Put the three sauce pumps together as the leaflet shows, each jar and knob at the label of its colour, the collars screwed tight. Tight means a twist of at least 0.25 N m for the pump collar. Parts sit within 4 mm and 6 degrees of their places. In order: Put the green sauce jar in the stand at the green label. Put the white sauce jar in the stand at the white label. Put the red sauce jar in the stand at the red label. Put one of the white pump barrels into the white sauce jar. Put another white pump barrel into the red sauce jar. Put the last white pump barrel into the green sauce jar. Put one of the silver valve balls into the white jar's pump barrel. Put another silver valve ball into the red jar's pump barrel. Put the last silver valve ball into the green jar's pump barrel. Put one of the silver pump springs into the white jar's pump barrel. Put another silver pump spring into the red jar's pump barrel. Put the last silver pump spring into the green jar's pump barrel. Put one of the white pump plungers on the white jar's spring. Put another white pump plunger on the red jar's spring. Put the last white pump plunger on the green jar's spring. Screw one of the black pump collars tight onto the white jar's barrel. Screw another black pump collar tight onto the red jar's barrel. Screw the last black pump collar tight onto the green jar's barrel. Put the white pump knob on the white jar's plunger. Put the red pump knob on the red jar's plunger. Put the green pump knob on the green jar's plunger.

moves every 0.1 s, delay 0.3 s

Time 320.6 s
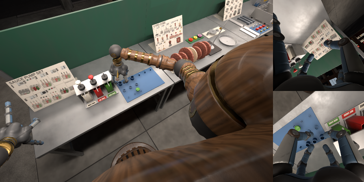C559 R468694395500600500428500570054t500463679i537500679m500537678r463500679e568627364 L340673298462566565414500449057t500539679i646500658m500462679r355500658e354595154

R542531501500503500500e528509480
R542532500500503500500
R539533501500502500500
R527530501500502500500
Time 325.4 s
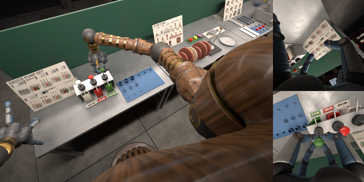C559 R433675404500600500415500552032t500476678i525500679m500527678r474500678e534608375 L340673298462566565414500449057t500539679i646500658m500462679r355500658e354595154

R501501499t500512494i480499490m500482491r519500490
R502503499500501500500t500517490i473499484m500474485r527500485
R502505499500507500500t500518490i472500484m500473485r528501484
R502508499500515500500i472500483
R501509499500518500500
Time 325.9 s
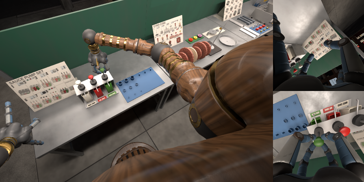C559 R433676404500600500415500552032t500476678i525500679m500527678r474500678e534609375 L340673298462566565414500449057t500539679i646500658m500462679r355500658e354595154

R501509500500518500500m500473485e496505497
R501509499500517500500
R502508499500516500500
R502506499500510500500
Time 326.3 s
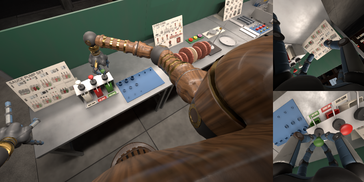C559 R433679404500600500426500567031t500476678i525500678m500527678r474500678e533612373 L340673298462566565414500449057t500539679i646500658m500462679r355500658e354595154

hold
R502506500
R502506500500500500500
hold
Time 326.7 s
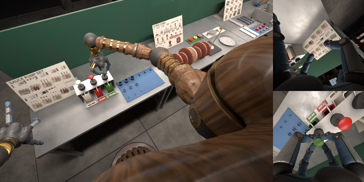C559 R433681405500600500443500582031t500476678i525500678m501527678r474500678e533614373 L340673298462566565414500449057t500539679i646500658m500462679r355500658e354595154

hold
R503502500
R503499500t500513493i478500489m499480489r521500489
Rt500505498i492500497m500493497r508500497
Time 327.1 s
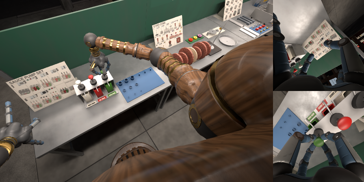C559 R433681405500600500443500582030t500476678i525500678m501527678r474500678e533614373 L340673299462566565414500449057t500539679i646500658m500462679r355500658e354595155

Rt500499500i501500500m500501500r500501500
Rt500499500r499500500
Rt500498499i501500499m500501499r499500499
Rt500498499i502500499m500502499r498500499
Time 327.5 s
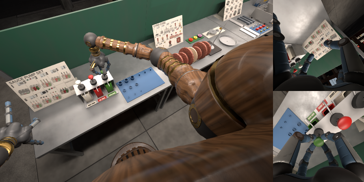C559 R433681404500600500443500582031t500476678i525500679m500527678r474500678e533614372 L340673298462566565414500449057t500539679i646500658m500462679r355500658e354595154

Rt500494500i506500500m500506500r495500500
Rt500493501i509500500m500508501r492500500
Rt500494501i506500500m500505501r495500500
Rm499501501
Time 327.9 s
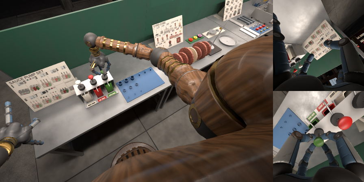C559 R433681404500600500443500582037t500473678i528500678m501530677r471500678e533614372 L340673298462566565414500449057t500539679i646500658m500462679r355500658e354595154

hold
Rt500499500
Ri500500501r500500501
hold
hold
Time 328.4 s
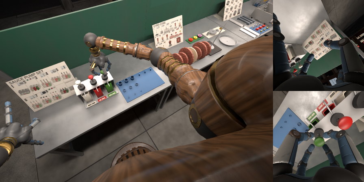C559 R433681404500600500443500582049t500466679i535500678m500535679r466500678e533614372 L340673298462566565414500449057t500539679i646500658m500462679r355500658e354595154

R504488499
R508478499t500497500i503500500m500503500r497500500
R521478498t500491500i508500500m500508500r491500500
R535483496t500491500i509500500m500509500r490500500e530499503
R543486496i507500500m500507500e537501501
R546488496e538503499
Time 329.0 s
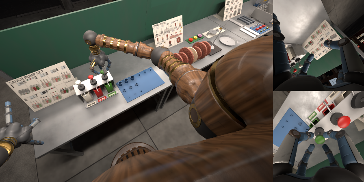C559 R435676404500600500443500582051t500465679i535500679m500535679r465500679e535613373 L340673298462566565414500449057t500539679i646500658m500462679r355500658e355595154

R546489496t500499500e538501498
R545487496e540488502
R543488497e539485502
R540490497e536484501
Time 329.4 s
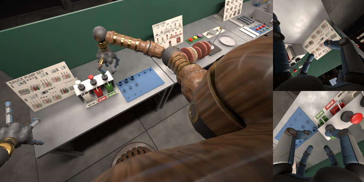C559 R451670403499600501443499582068t500456679i544500679m500544679r456500679e551614373 L340673298462566565414500449057t500539679i646500658m500462679r355500658e354595154

R532492497e529481502
R523494498e519487501
R512497498e508495500
R504499499
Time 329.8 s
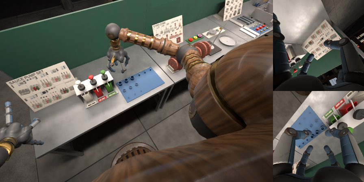C559 R470665401499600501443499582069t500455679i544500679m500544679r455500679e570609373 L340673298462566565414500449057t500539679i646500658m500462679r355500658e354595154

hold
hold
hold
hold
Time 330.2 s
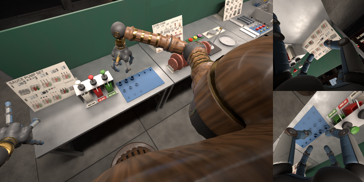C559 R476664401500600500443499582069t500455679i544500679m500544679r455500679e576606373 L340673298462566565414500449057t500539679i646500658m500462679r355500658e354595154

hold
hold
hold
hold
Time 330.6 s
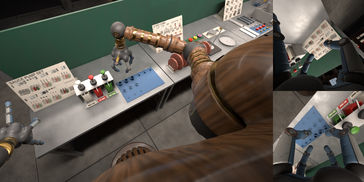C559 R476664401500600500443500582069t500455679i544500679m500544679r455500679e576606373 L340674298462566565414500449057t500539679i646500658m500462679r355500658e354595154

hold
hold
hold
hold
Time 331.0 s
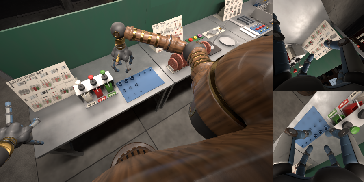C559 R476664401500600500443500582069t500455679i544500679m500544679r455500679e576606373 L340674298462566565414500449057t500539679i646500658m500462679r355500658e354595154

done
